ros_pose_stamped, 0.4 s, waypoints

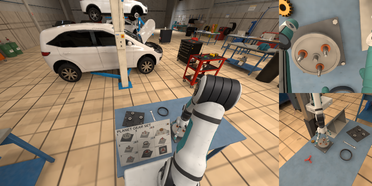R 381 -280 118, 0 0 -100, 93 37 0, 151, tips 0 -85 148, 112 -36 130, 49 67 149, -49 67 148, -113 -37 129. Base. Camera 25 165 883, 76 -18 -63, -23 -97 0
pose: {position: {x: 0.3808, y: -0.2800, z: 0.1177}, orientation: {x: 0.563, y: 0.826, z: 0.000, w: 0.000}}
gripper: {position: 0.1510}
thumb: {thumb_x: 0.0000, thumb_y: -0.0846, thumb_z: 0.1481}
index: {index_x: 0.1117, index_y: -0.0363, index_z: 0.1303}
middle: {middle_x: 0.0488, middle_y: 0.0670, middle_z: 0.1486}
ring: {ring_x: -0.0490, ring_y: 0.0670, ring_z: 0.1482}
little: {little_x: -0.1127, little_y: -0.0366, little_z: 0.1294}
base: {forward: 0.0000, left: 0.0000, turn_left: 0.000}

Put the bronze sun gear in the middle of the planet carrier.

pose: {position: {x: 0.3796, y: -0.2807, z: 0.1180}, orientation: {x: 0.563, y: 0.826, z: 0.000, w: 0.000}}
gripper: {position: 0.1581}
thumb: {thumb_x: 0.0000, thumb_y: -0.0895, thumb_z: 0.1465}
index: {index_x: 0.1140, index_y: -0.0371, index_z: 0.1280}
middle: {middle_x: 0.0533, middle_y: 0.0727, middle_z: 0.1459}
ring: {ring_x: -0.0530, ring_y: 0.0730, ring_z: 0.1462}
little: {little_x: -0.1123, little_y: -0.0364, little_z: 0.1296}
base: {forward: -0.0001, left: 0.0000, turn_left: 0.000}
